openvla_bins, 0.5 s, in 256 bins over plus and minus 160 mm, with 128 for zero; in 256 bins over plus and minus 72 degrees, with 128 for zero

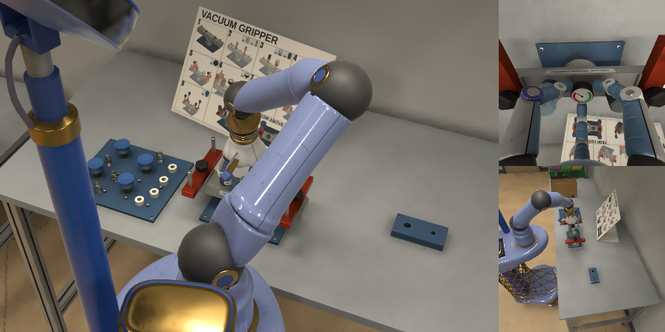R -7 35 1470, 3 66 75, -59 -59 55, 37, tips 0 -25 146, 23 14 146, -25 14 146. Base. Camera 1145, 1 -73 -68

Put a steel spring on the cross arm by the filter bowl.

128 124 122 128 128 128 73 128 125 128 129 128 128 128 128 128 128 128 128
